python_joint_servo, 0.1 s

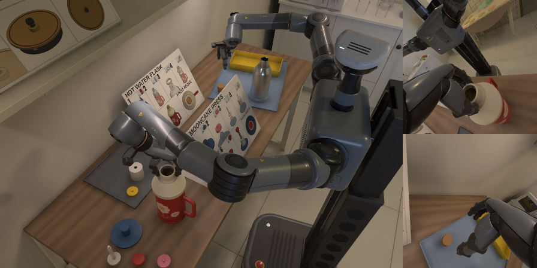R joints 73 98 -74 93 -112 76 -101, 556 -492 193, 0 0 -100, 47 -88 0, 76, tips 16 1 123, 28 93 125, 6 93 125, -13 40 67. L joints 101 69 -95 81 143 -106 -119, 523 271 241, 0 0 -100, 89 46 0, 43, tips 17 -17 123, 26 -77 124, 6 -76 124, -13 -40 64. Torso joints 618. Base. Camera 212 836 1055, 23 -67 -71, -95 -33 0
right.servo_j([1.265, 1.708, -1.291, 1.617, -1.958, 1.326, -1.771])
right.gripper.move(0.076)
right.move_thumb(0.016, 0.001, 0.123)
right.move_index(0.028, 0.093, 0.125)
right.move_middle(0.006, 0.093, 0.125)
right.move_ring(-0.013, 0.040, 0.067)
left.servo_j([1.759, 1.201, -1.651, 1.421, 2.490, -1.846, -2.079])
left.gripper.move(0.043)
left.move_thumb(0.017, -0.017, 0.123)
left.move_index(0.026, -0.077, 0.124)
left.move_middle(0.006, -0.076, 0.124)
left.move_ring(-0.013, -0.040, 0.064)
torso.move(0.618)
base.move(0.000, 0.000, 0.000)

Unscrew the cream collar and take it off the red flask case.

right.servo_j([1.267, 1.704, -1.290, 1.615, -1.959, 1.329, -1.771])
right.move_thumb(0.017, 0.001, 0.123)
right.move_ring(-0.013, 0.040, 0.066)
left.servo_j([1.743, 1.218, -1.653, 1.432, 2.499, -1.804, -2.034])
left.gripper.move(0.028)
left.move_thumb(0.021, -0.056, 0.110)
left.move_index(0.024, -0.055, 0.119)
left.move_middle(0.006, -0.057, 0.118)
left.move_ring(-0.013, -0.040, 0.061)
